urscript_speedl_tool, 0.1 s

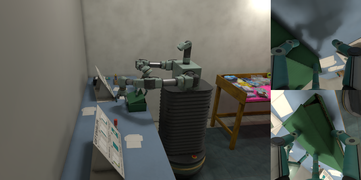R 33 784 1729, -32 95 -5, 59 16 -79, 95, tips 0 -55 147, 48 28 147, -50 27 147. L -117 838 1689, -3 95 31, -99 0 -11, 101, tips 0 58 147, 50 -30 147, -50 -30 147. Base. Camera 896, 0 40 92, 100 0 0

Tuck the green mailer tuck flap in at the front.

speedl(in_tool([0.042, 0.029, 0.027, 0.00, 0.00, 0.00]), a=5) # right
rq_move(58) # right
set_thumb([0.000, -0.065, 0.000]) # right
set_index([0.042, 0.025, -0.001]) # right
set_middle([-0.054, 0.029, -0.002]) # right
speedl(in_tool([0.000, 0.000, 0.000, 0.00, 0.00, 0.00]), a=5) # left
rq_move(71) # left
set_thumb([0.000, 0.000, 0.000]) # left
set_index([0.000, 0.000, 0.000]) # left
set_middle([0.000, 0.000, 0.000]) # left
set_base([0.000, 0.000, 0.00])
